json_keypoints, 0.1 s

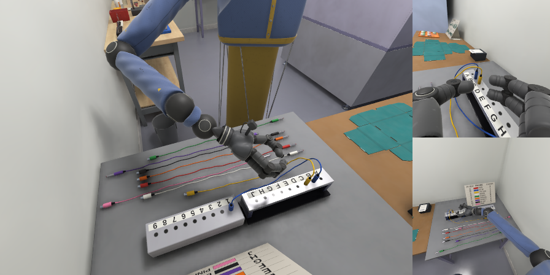R 784 104 172, 11 94 -33, 99 -7 12, 25, tips 0 -25 159, 15 23 160, -15 23 160. Base. Camera 1154 -39 652, -66 -17 -73, -19 98 -5
{"arm": {"points": [770.9, -8.8, 211.3, 761.4, 105.3, 168.7, 806.5, 102.0, 174.3], "thumb": [0.0, -24.9, 158.7], "index": [15.2, 23.3, 160.2], "middle": [-15.2, 22.9, 160.2]}, "base": [0.0, 0.0, 0.000]}

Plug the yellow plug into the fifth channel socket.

{"arm": {"points": [781.0, -46.0, 231.8, 770.1, 56.6, 166.5, 814.7, 56.3, 174.3], "thumb": [0.0, -25.4, 159.2], "index": [15.2, 22.9, 160.3], "middle": [-15.2, 22.4, 160.3]}, "base": [0.0, 0.0, 0.001]}
